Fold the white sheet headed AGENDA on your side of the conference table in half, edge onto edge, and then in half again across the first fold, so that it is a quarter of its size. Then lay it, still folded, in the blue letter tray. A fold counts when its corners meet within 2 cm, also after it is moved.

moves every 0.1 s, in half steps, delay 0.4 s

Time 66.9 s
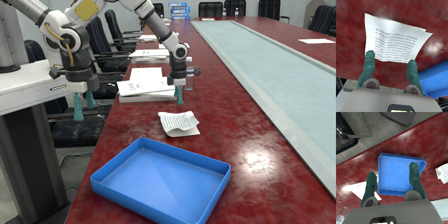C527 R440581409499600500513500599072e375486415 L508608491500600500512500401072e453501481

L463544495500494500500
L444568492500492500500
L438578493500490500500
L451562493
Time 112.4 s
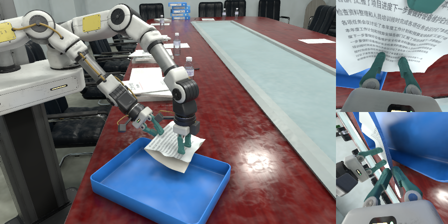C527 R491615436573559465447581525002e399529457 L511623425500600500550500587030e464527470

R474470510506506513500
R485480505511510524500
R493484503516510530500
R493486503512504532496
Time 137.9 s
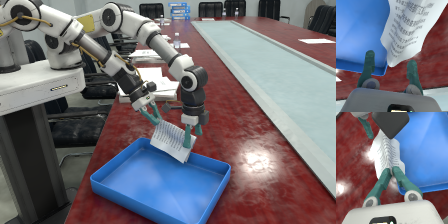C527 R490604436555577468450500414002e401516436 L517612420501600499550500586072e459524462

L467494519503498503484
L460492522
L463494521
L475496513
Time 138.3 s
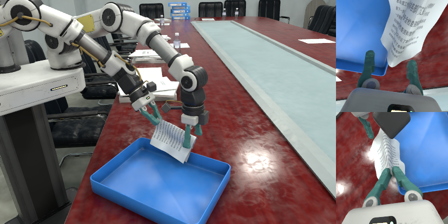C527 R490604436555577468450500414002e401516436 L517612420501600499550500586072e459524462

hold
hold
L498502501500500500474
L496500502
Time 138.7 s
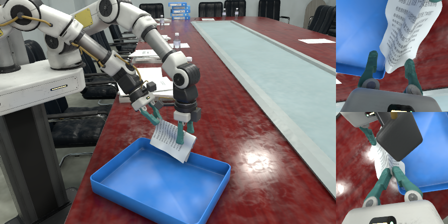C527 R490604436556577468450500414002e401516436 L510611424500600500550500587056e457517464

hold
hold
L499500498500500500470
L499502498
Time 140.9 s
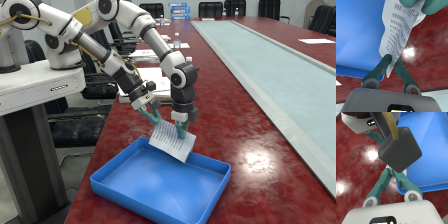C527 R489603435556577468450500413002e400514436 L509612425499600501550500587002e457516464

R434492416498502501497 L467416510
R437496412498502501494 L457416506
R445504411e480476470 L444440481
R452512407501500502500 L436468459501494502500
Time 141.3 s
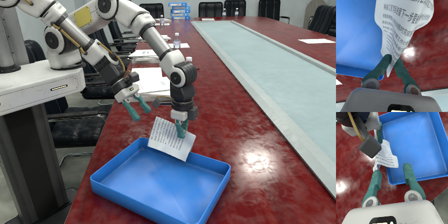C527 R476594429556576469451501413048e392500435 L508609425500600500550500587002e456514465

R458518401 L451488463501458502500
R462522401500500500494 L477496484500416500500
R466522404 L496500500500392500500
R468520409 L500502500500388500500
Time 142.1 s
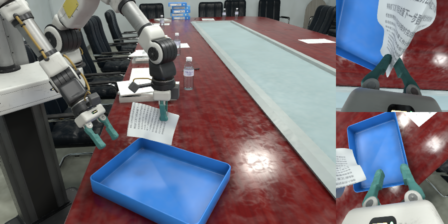C527 R457597393556577468450500413036e385493418 L495593421500600500505500600002e444499464

L500500500502388499500e482502475
L497500499502386499500
L497500499499386498500
L496502502499386498500
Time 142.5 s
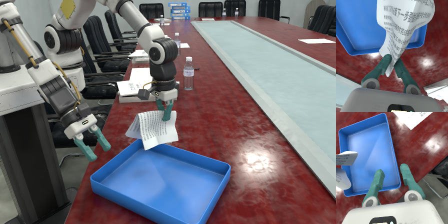C527 R454599385556577468450500413036e383494411 L495593421499600500433500574002e442499460

L499502503500386500500
L498502501500388500500
L498500501500388500500
L495502498498394501500
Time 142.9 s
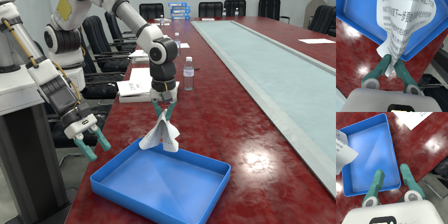C527 R454599385556577468450500413036e384494411 L495592420500600500400500505002e439499456

L486508482487430510500
L476516465475470518500
L471522454468494521500
L469522450465500520500e525512513
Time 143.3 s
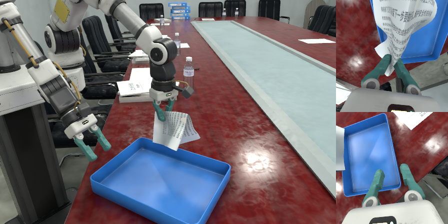C527 R454599385556577468450500413036e384494411 L495593420500600500426500433003e436500452

L469522450462500519500
L467520451462500519500
L468520453463502521500e542518531
L469518455465502520500e546522534
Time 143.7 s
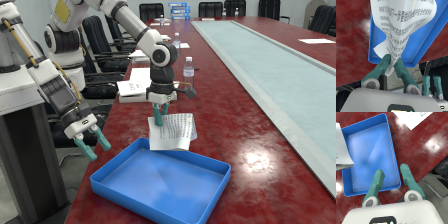C527 R454599385556577468450500413036e384494411 L491595415491599486451484414003e438501453

L480510470475502513500e534516527
hold
hold
L498500501499500498500
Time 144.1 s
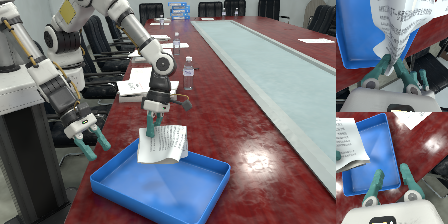C527 R454599385556577468450500413036e383494411 L485600405478591464456458421002e444504456

hold
hold
hold
L493510499488500508500
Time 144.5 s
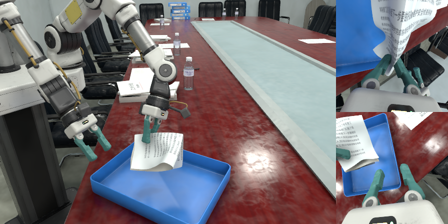C527 R454599385556577468450500413036e384494411 L483601401473585454458447427002e448506459

L489520496476500515500e543530538
L488526497467500519500e557542554
L489524496465500520500e556550558
L488526497465500520500e550556554
L487530495467500519500e549570555
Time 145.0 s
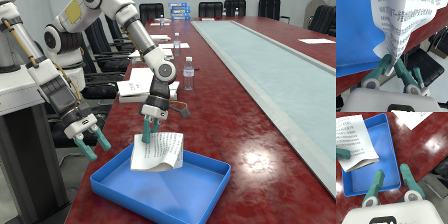C527 R454599385556577468450500413036e384494411 L482601400472583452458445428002e449506460

L486540498468500516500e545582557
L486548502472500515500e539592553
L494548516481502511500e526578543
L502542530493506503500e515554533
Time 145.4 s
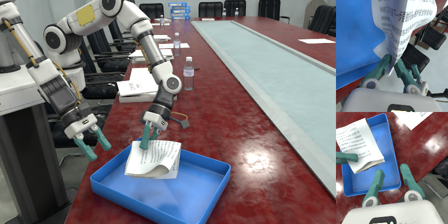C527 R454599385556577468450500413036e383494411 L480606399462566436467425442002e460516470

L512536541505510496500e507530521
L516532545514512492500
L518528545520512487500
L519524542523512483500
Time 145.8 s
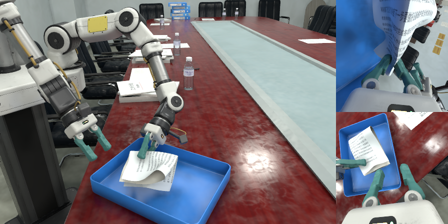C527 R454599385556577468450500413036e383494411 L478615400455549425475413458002e467532480

L520520539525512482500
L518518536525510482500
L516516532523508483500
L515514528519506485500
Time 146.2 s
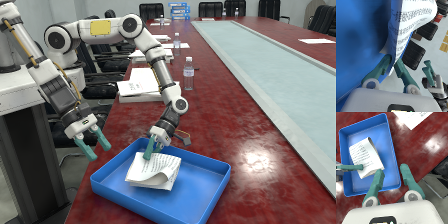C527 R454599385556577468450500413036e383494411 L481622408452556432468417454002e468536482

L508508518513504490500
hold
hold
hold
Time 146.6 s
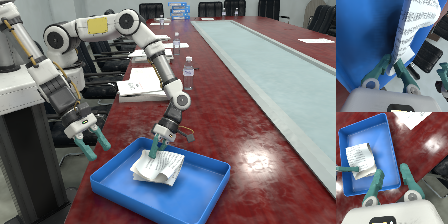C527 R454599385556577468450500413036e383494411 L485625416456572446455430444002e467531479

R536518517500500500497
R573534535
R595548545
R592550544500500500495
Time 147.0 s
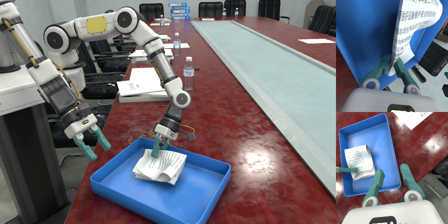C527 R454599385556577468450500413036e383494411 L487626418458576451451435441002e466530477

R578558538
R567566532 L498500501
R549572522e539584539
R535568515
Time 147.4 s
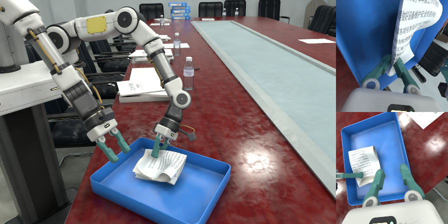C527 R469606391555577468450500413031e392501417 L487626418458576451451435441002e466530477

R518558507
R508552503
R503548501
R503542501 L498502501499500498522
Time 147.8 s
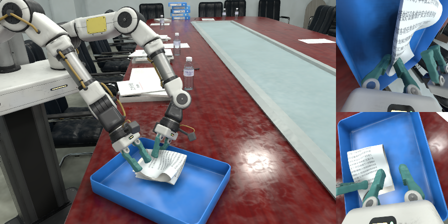C527 R481619396555577468450500413031e403518428 L487626418458576451451435441002e466530477

R500528500
L498500501500500500500
hold
hold
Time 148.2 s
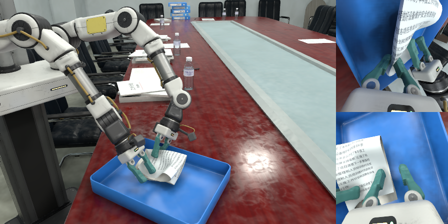C527 R483629397555577468450500413031e406528428 L487626418458576451451435441002e466530477

hold
L498498501
L504484509
L512466517500500500505
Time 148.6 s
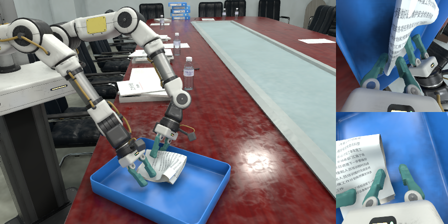C527 R483631397555577468450500413031e406531426 L487626418458576451451435441024e466530477

L518448527502498499500
L517436534504496498505
L512430541508492494500
L502428545513486490506
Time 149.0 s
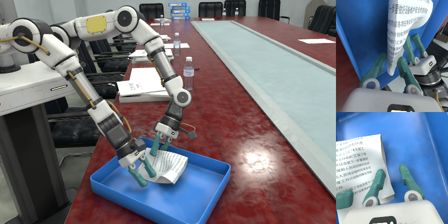C527 R483631397555577468450500413031e406531426 L488624419458576451451435441028e466529478

L493428547517478488500
L487432545518476487500
L489458529514484492500
hold
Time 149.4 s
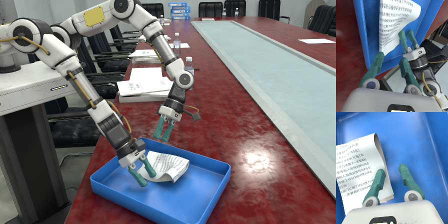C527 R483632397555577468450500413031e406531426 L491611426463579452452439437038e463518482

L496500502
hold
hold
hold
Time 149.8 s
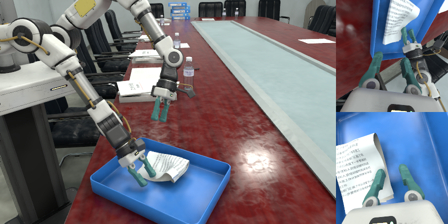C527 R483631397555577468450500413031e406531426 L490600433475586456457450425040e454501485

R498496501
R501492502
R501488502
R498488501
R498488501
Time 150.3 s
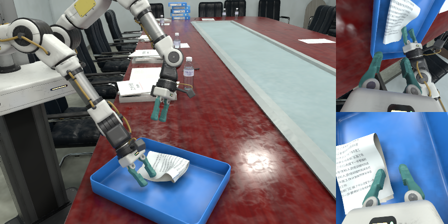C527 R483631397555577468450500413031e406531426 L489600434475586456457450425040e454501484

R498490501
R498492501
hold
hold
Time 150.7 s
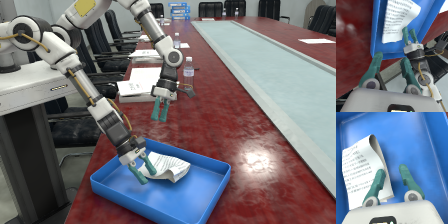C527 R483629397555577468450500413031e406529427 L489600434475586456457450425040e454501484

hold
R499508503508500494495
R502512504516500491491
R505512502520500487500
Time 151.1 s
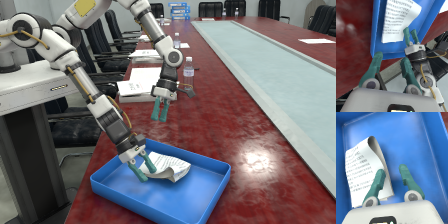C527 R483628397555577468450500413031e406528428 L489600433475586456457450425040e454501484

R506510504521500488489
R506510504516500491500
R506512504
R508510512
R512506521
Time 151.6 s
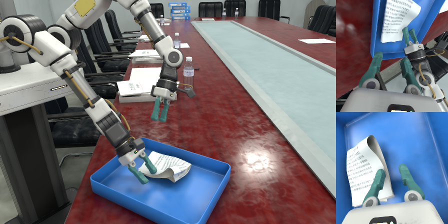C527 R484630398559577474450509414031e405528418 L489600433475586456457450425040e454501484

R514500527
R512500527
R511500524
R509502520
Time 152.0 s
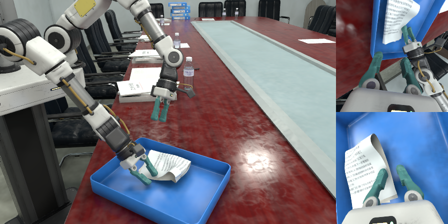C527 R485632399562576479451517415020e405531412 L489600433475586456457450425040e454501484

R509500520
R509500520
R509500520
R508500518
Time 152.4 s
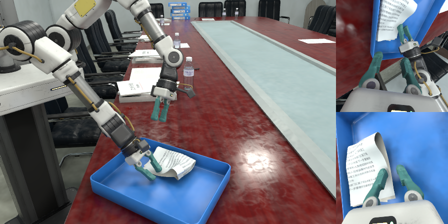C527 R488632404562576480451517415020e406532418 L489600433475586456457450425040e454501484

hold
R500500504
hold
hold
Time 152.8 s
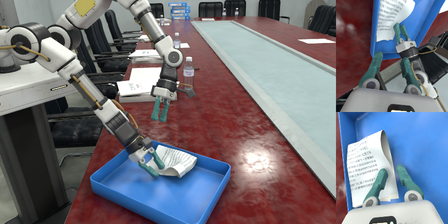C527 R491632408562576479451517415020e407534423 L489600433475586456457450425040e454501484

hold
R497496499
R497492497
R496490495
R496490495
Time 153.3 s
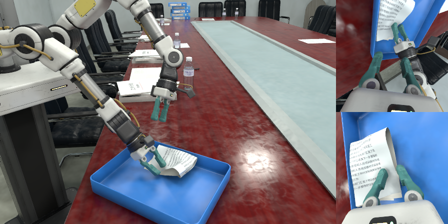C527 R491632409562576479451517415020e407534425 L489600433475586456457450425040e454501484

R496488495
R496486495
R496486495
R497486497
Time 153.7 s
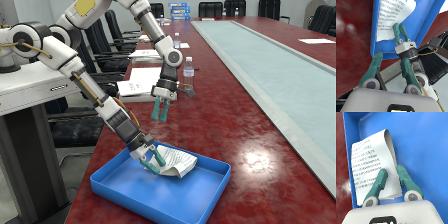C527 R491630409562576479451517415020e407533425 L489600434475586456457450425040e454501484

R497486497
R495488498
R497492497
hold
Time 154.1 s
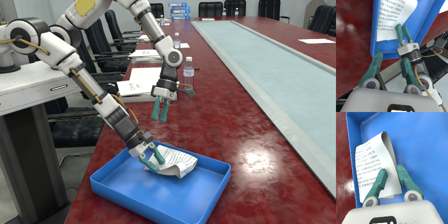C527 R491627408562576479451517415020e406530424 L489600433475586456457450425040e454501484

R498500501
hold
hold
hold
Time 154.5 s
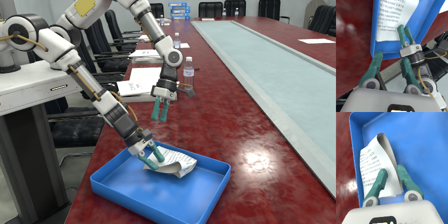C527 R490625407562576479451517415020e406528424 L489600433475586456457450425040e454501484

hold
R484498503 L504500494499514494496
R469500505 L508500488499528487492
R466510507 L508500483497538484500
R473520508 L508500483497538484489
R484524507 L509500485497536484500
R491522504 L510500487497536484496
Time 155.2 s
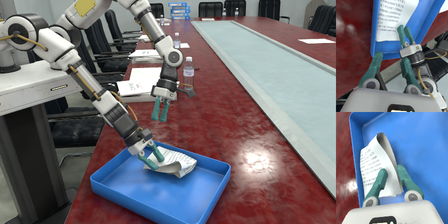C527 R489625407562576479451517415020e406527423 L490600433474587457454450426040e454501484

R494520501 L509500485497538484500
R496518500 L509502485497538484497
R496514502 L508502483497536484500
L509500485497536484496
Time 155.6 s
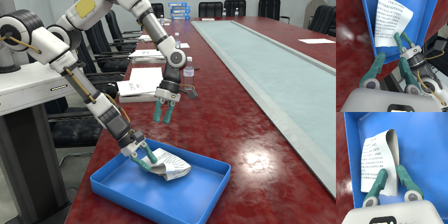C527 R484628409562576479451517415020e405526418 L492600430473589462432455442029e455503482

R498500501 L509500485497536484500
L509500485497538484497
L509500485497536484500
L509500485497536484496
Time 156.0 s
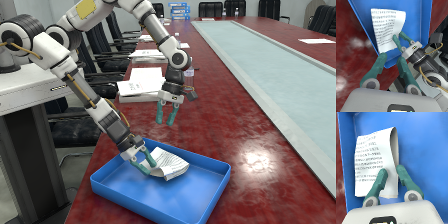C527 R484631409562576479451517415020e405529417 L494600427474591467415462463023e456506480

L509500485497536484500
L509500485497536484500
L511500484496536482500
L511500484497536484496
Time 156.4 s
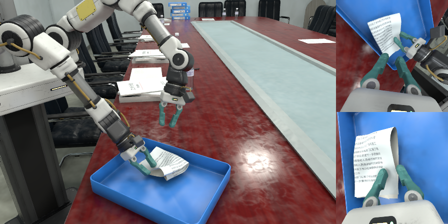C527 R484631409562576479451517415020e405529417 L497600424476593472405472487016e457507478

L511500484497538484500
L509502485497536484495
L510504483497534484500
L510510478498532486500
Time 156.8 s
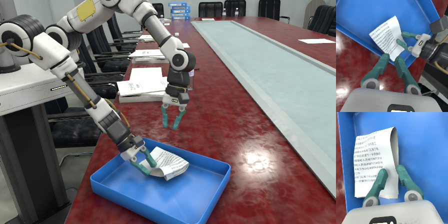C527 R484631409562576479451517415020e405529417 L499600421480595476402483513012e458509476

L511528466499526487500
L512548453499518492500
L513568440
L514576437499502498500
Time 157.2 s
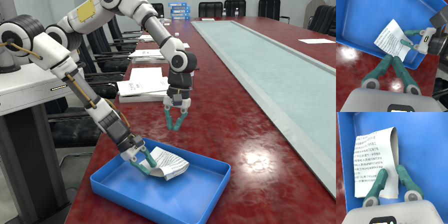C527 R484631409562576479451517415020e405529417 L501600417485596478407494537000e458511474

L507554457
L501522482
hold
hold
